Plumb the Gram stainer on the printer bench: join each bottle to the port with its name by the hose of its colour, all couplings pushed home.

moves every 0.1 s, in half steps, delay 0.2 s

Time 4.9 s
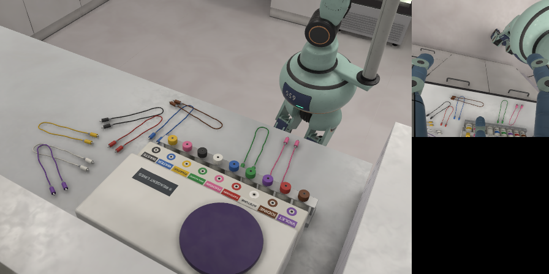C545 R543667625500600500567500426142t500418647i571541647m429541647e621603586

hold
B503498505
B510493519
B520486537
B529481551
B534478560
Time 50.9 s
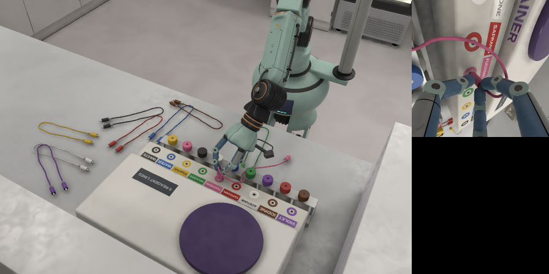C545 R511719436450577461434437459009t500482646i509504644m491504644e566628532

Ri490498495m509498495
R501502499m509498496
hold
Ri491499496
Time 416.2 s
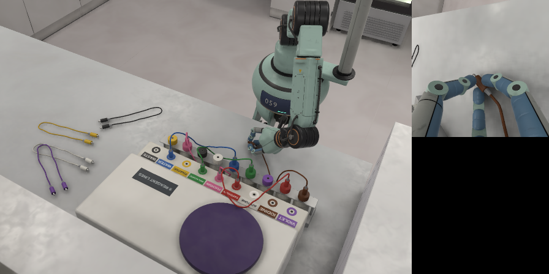C545 R543753496453568556544573448012t500484647i513503647m488504647e576643516

hold
R500496500
R500492500
R500484500497502500500
R501472499493502502500
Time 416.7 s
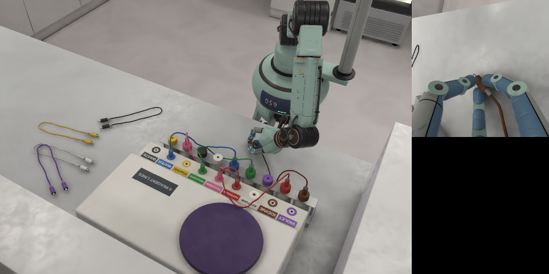C545 R543753496453568556544573448012t500484647i512504647m488504647e576643516

R503450497489500503500
R506434494485500504500
R507426493480502506500
R508424491476504507500
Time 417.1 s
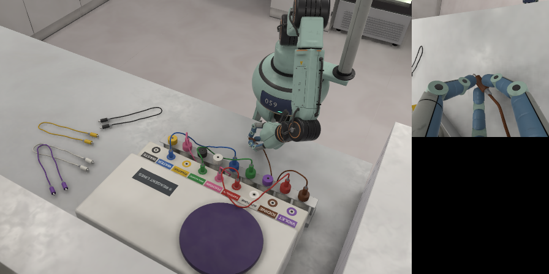C545 R543746495452570552543571444012t500484647i512504647m488504647e577637521

R513426487473506510500
R514432483470506510500
R517438480469508509500
R519442477469508509500
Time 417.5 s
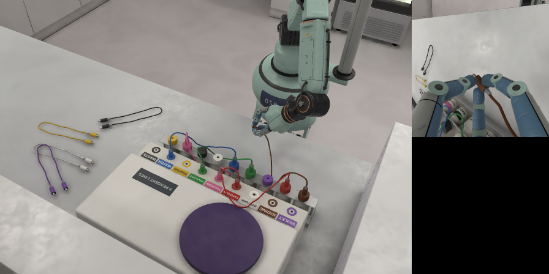C545 R545730493449576540538562431012t500484647i512504647m488504647e580624533

R518446473470508508500
R517448469469508506500
R515448467468510505500
R515450467468510505500
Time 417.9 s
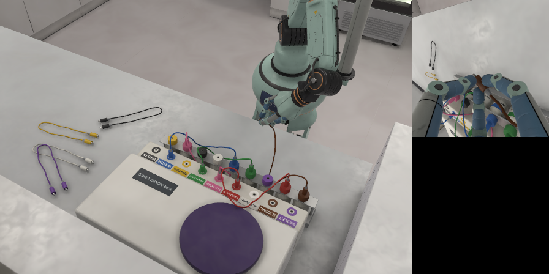C545 R549717488446580525530546416012t500484647i512504647m488504647e582617543

R516452463468510505500
R516454460469510503500
R516456460467510502500
R516458457469512500500
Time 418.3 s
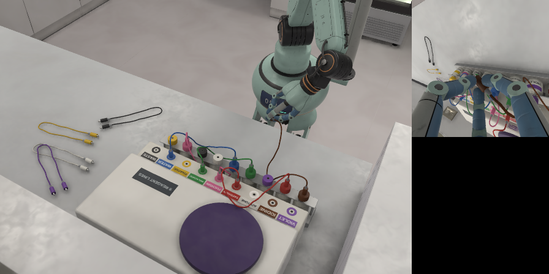C545 R553706479444582508522524405012t500484647i512504647m488504647e584612550

R515460456469512500500
R514464457467512499500
R511466457469514498500
R508470457470516496500
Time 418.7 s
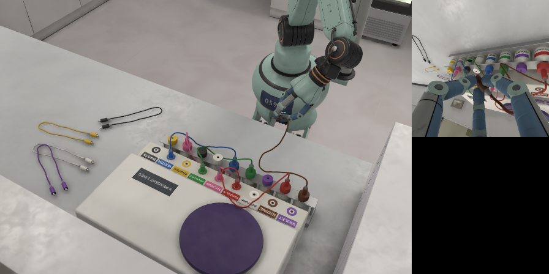C545 R556696470443582494513501401012t500484647i512504647m488504647e585611553

R505476455470516496500
R504482453470516496500
R504484453472516498500
R501486450470518496500
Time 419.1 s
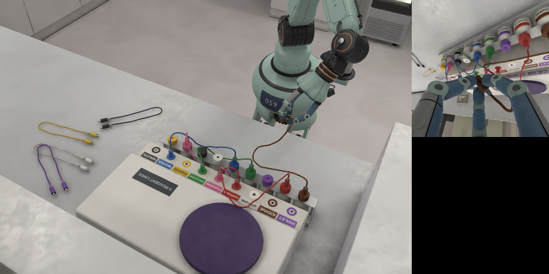C545 R558690460444581482501478402012t500484647i512504647m488504647e586611553

R498492445472518495500
R495494442473518493500
R492498439473518493500
R491502438472518495500
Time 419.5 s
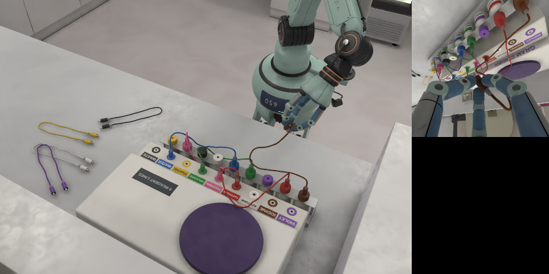C545 R558687448443578472486458410012t500484647i512504647m488504647e586613548

R488506438473518493500
R486508439472520492500
R485510444472520492500
R482512447474518492500
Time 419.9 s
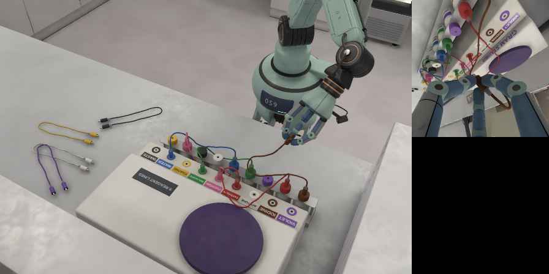C545 R556687434443574465471442423012t500484647i512504647m488504647e586618540

R481518451474518492500
R481526454473520490500
R480542461477520489500
R481556468483518492500
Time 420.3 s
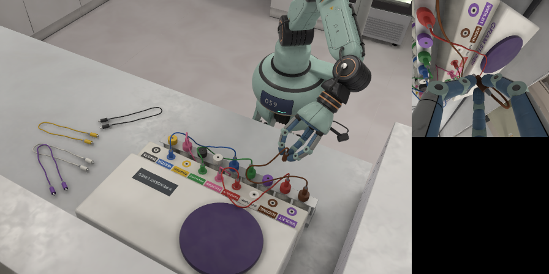C545 R552690422442571460457432441012t500484647i512504647m488504647e585625532

R486560478491512494500
R490560487499506496500
R496546496501504499500
R499532499
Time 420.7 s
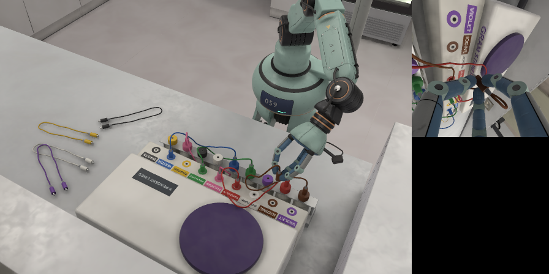C545 R548701415441570459445429457012t500484647i512504647m488504647e584632524

R501516499
R500506500501498499500
hold
R500498500500500500500
